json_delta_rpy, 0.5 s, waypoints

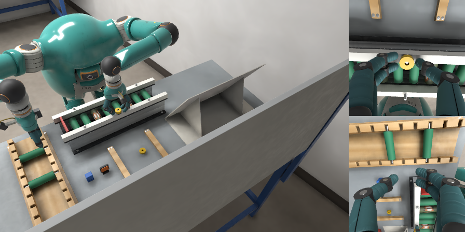R 482 -332 184, 1 0 -100, -100 0 -1, 32, tips 0 -25 145, 12 24 146, -12 24 146. L 453 -11 128, -1 1 -100, -2 -100 -1, 31, tips 0 25 146, 12 -24 146, -12 -23 146. Base. Camera 1207 -290 984, -52 40 -75, 56 82 5

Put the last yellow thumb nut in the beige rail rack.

{"right": {"position": {"x": -0.1, "y": -0.1, "z": 0.1}, "grip": 0.26, "thumb": {"thumb_x": 0.0, "thumb_y": -0.3, "thumb_z": 0.1}, "index": {"index_x": 0.0, "index_y": 0.1, "index_z": -0.1}, "middle": {"middle_x": 0.0, "middle_y": 0.1, "middle_z": -0.1}}, "left": {"position": {"x": -0.5, "y": -0.2, "z": -0.1}, "rotation": {"roll": -0.6, "pitch": -0.2, "yaw": -66.0}, "thumb": {"thumb_x": 0.0, "thumb_y": -0.6, "thumb_z": -0.1}, "index": {"index_x": 0.0, "index_y": -0.1, "index_z": -0.1}, "middle": {"middle_x": 0.0, "middle_y": 0.5, "middle_z": -0.1}}, "base": {"forward": 0.0, "left": 0.1, "turn_left": 0.0}}
